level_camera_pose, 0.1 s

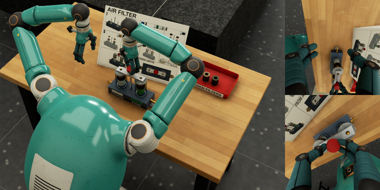R -51 1307 1243, 0 100 0, 51 0 -86, 26, tips 0 -22 145, 12 22 146, -12 22 146. L -247 1289 1314, 1 100 0, 50 0 87, 79, tips 0 49 145, 12 -47 146, -12 -47 146. Base. Camera 2337, 0 77 64, 100 0 0
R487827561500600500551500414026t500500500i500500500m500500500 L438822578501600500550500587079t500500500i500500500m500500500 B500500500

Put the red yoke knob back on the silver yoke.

R487828561500600500551500414011t500522491i500482494m500482494 L438822578501600500550500587078i500501500
